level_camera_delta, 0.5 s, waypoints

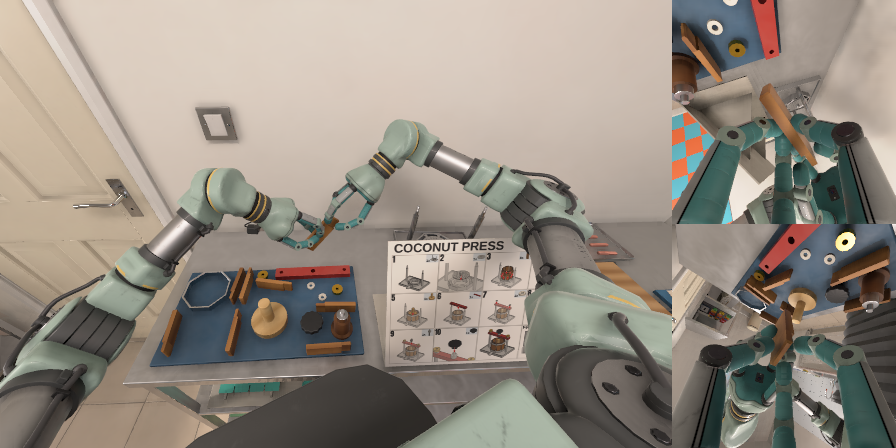R -6 384 448, -66 69 -30, 35 -7 -93, 24, tips 0 -20 146, 17 10 147, -18 10 146. L -49 415 427, 65 71 27, -38 0 92, 7, tips 0 17 147, 6 -5 144, -8 -5 144. Base. Head -24 41. Camera 631, 0 67 75, 100 0 0

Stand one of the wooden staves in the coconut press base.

R498500500500500500498t500502500i498499500m502499500 L500500500500500500493t500488494i498509497m502506498 B500500500
